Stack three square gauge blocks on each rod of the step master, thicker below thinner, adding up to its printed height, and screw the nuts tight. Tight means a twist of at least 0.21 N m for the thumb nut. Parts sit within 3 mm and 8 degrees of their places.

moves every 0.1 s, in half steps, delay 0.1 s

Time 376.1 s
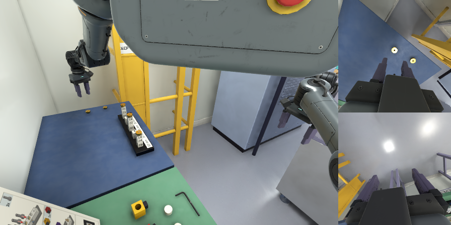C529 R621595379500600500527500404094e588557299 L373603477500600500558500581042e428529410

R500550500e494542499 L500550500e498538502
R500542500e498540498 L500542500e498540500
R500538500e500538500 L500538500e498538500
R500536500e502538500 L500536500e498538500
R500538500e502538500 L500536500e498538500
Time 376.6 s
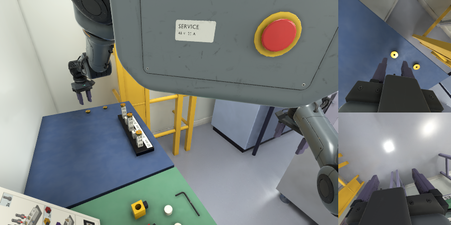C529 R621607379500600500527500404094e588568299 L373615477500600500558500581042e428539411

R500536500e502538500 L500536500e500538500
R500532500e504538499 L500532500e500540498
R500520500e506532499 L500520500e500536498
Le500518498
hold
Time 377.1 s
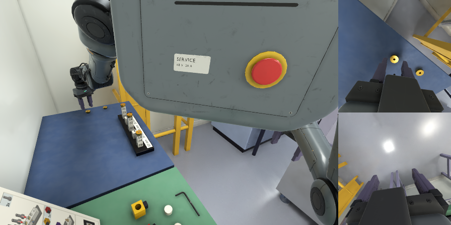C529 R621614379500600500527500404094e589577299 L373622477500600500558500581042e428548410

hold
hold
hold
L500512500
L500524500500500498500
L500528500
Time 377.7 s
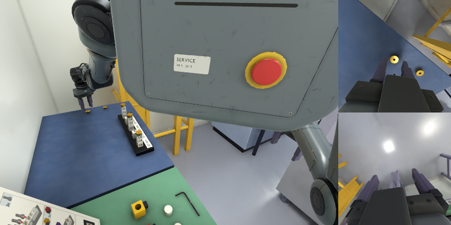C529 R621614379500600500527500404094e589576299 L373624477500600500558500581042e428547411

L500528500
L500524500
L500514500
L500506500
L500502500
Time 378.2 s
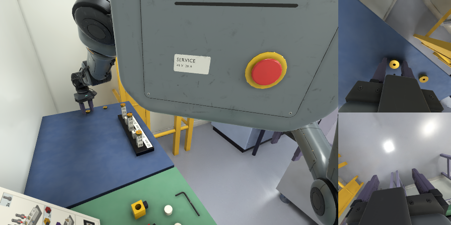C529 R621614379500600500527500404094e589576299 L373629476500600500558500581042e426545412

hold
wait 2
L500500500500500500460
L500500500500500500460
L500500500500500500460
hold
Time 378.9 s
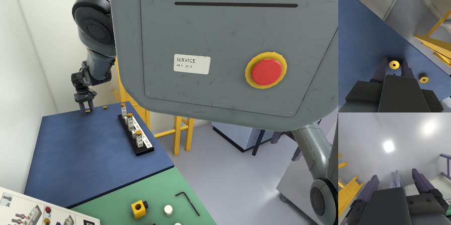C529 R621614379500600500527500404094e589576299 L373630476500600500558500581033e426545412

L500500500500500500467
hold
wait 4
L500494500
L500486500
L500478500
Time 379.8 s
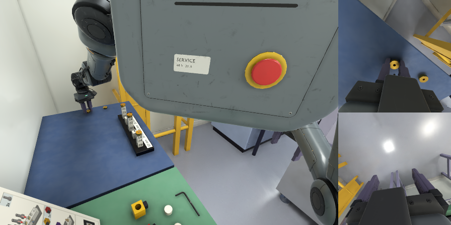C529 R621614379500600500527500404094e589576299 L373628477500600500558500581026e427545412

L500470500
L500472500
L500482500
L500490500500500500500
hold
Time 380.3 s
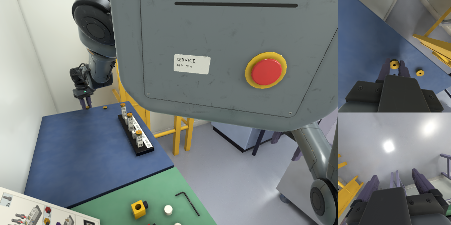C529 R621614379500600500527500404094e589576299 L373622477500600500558500581026e428548410

hold
hold
R500496500 L500494500
R500482500e500484500 L500482500e500486500
R500466500e500466500 L500468500e500466500
R500456500e502458500 L498454500e500458500
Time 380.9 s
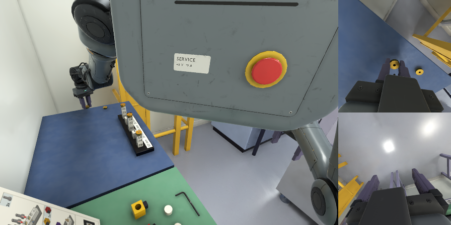C529 R621611379500600500527500404094e589573299 L373619476500600500558500581026e428544410

R498452500e504460499 L500450500e502462498
R500456500e502460500 L500456500e500462498
R500460500e500460500 L500460500e500460500
R500466500e496460501 L500466500e500458502
R500480500e494466499 L500478500e500464502
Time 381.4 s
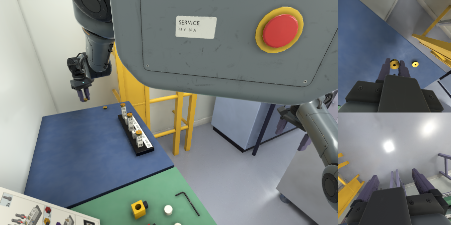C529 R621598379500600500527500404094e589561299 L373607476500600500558500581026e428533410

hold
L500500500
hold
hold
hold
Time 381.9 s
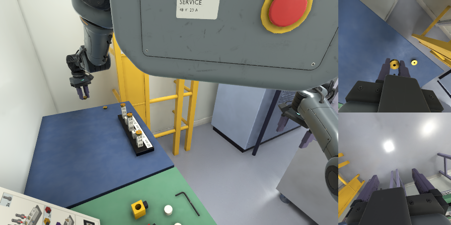C529 R621597379500600500527500404094e589559299 L373605477500600500558500581026e428531410

L509498494500484500500
L524496487500470500500
L545496477500466500500
L561492468498464500500
L573490464498464500500
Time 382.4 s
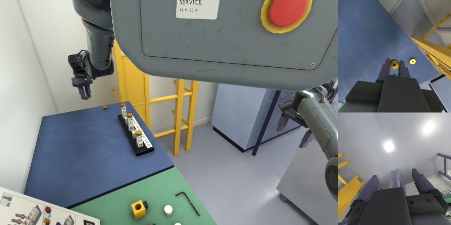C529 R621597380500600500527500404094e589559299 L380604473500600500539500592026e435540404

L578490463500466500500
L580490461500466498500
L580490461498464498500
R498500500 L578490463498464498500
L578490463500466498500e485526432
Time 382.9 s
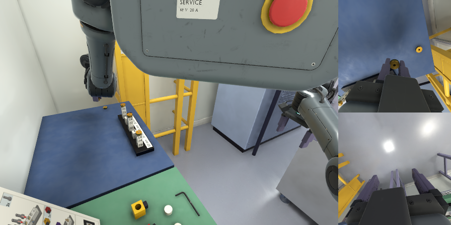C529 R621597379500600500527500404094e589559299 L402601462499600500506500600026e436551387

L580490461500466498500e493526428
L582490458498464498500e494520436
L580490461498464500500e497514442
L578492461500466500500e500512447
L578498461500466498500e507512450
